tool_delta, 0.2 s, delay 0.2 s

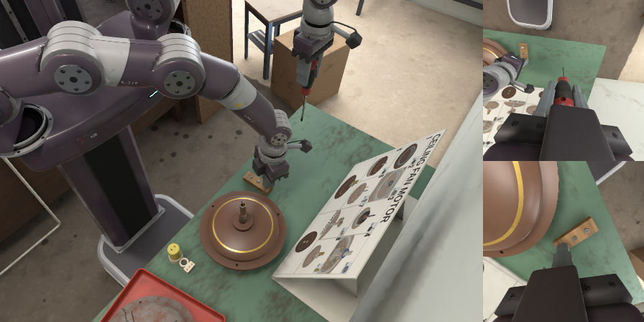R 73 833 552, -1 100 1, -44 -1 90, 0. L 161 594 708, 0 100 0, 67 0 74, 33. Base. Camera 865, 0 80 60, 100 0 0

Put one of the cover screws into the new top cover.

R500500500501500500520 L500500500500500500490 B500500500
